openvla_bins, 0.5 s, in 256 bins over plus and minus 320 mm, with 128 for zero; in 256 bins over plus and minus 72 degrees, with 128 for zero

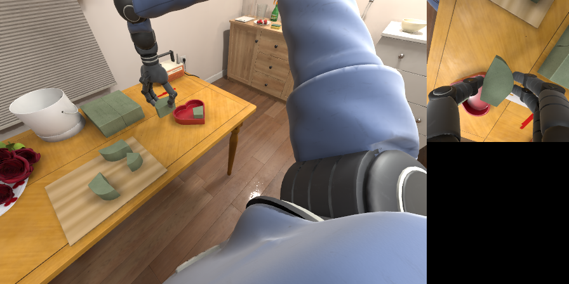R -231 -182 749, 1 66 75, -94 -25 24, 55, tips 0 -39 176, 15 38 178, -15 39 178. Camera 1343, 0 -66 -75

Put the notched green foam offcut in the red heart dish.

151 111 150 130 172 178 68 128 128 128 128 128 128 128 128 128
